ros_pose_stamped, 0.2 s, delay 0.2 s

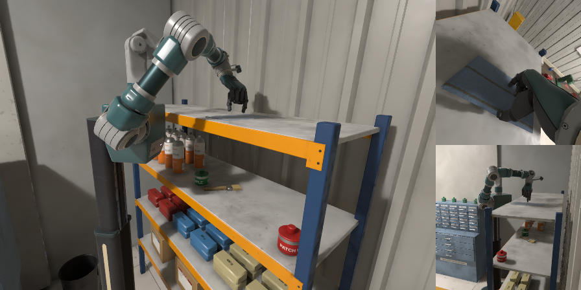R 416 115 1433, 0 0 -100, 71 -70 0, 43, tips 15 6 125, 15 86 125, 6 43 74, -10 40 66, -22 39 59. Camera 427 -751 1490, -9 97 -24, 99 10 3
pose: {position: {x: 0.4165, y: 0.1149, z: 1.4332}, orientation: {x: -0.922, y: -0.387, z: -0.002, w: 0.002}}
gripper: {position: 0.0431}
thumb: {thumb_x: 0.0152, thumb_y: 0.0063, thumb_z: 0.1248}
index: {index_x: 0.0149, index_y: 0.0856, index_z: 0.1254}
middle: {middle_x: 0.0059, middle_y: 0.0432, middle_z: 0.0744}
ring: {ring_x: -0.0099, ring_y: 0.0399, ring_z: 0.0656}
little: {little_x: -0.0217, little_y: 0.0389, little_z: 0.0594}

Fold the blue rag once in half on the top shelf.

pose: {position: {x: 0.4173, y: 0.1145, z: 1.4176}, orientation: {x: -0.922, y: -0.387, z: -0.002, w: 0.002}}
gripper: {position: 0.0363}
thumb: {thumb_x: 0.0152, thumb_y: 0.0108, thumb_z: 0.1248}
index: {index_x: 0.0149, index_y: 0.0797, index_z: 0.1254}
middle: {middle_x: 0.0059, middle_y: 0.0431, middle_z: 0.0744}
ring: {ring_x: -0.0099, ring_y: 0.0400, ring_z: 0.0654}
little: {little_x: -0.0215, little_y: 0.0390, little_z: 0.0593}
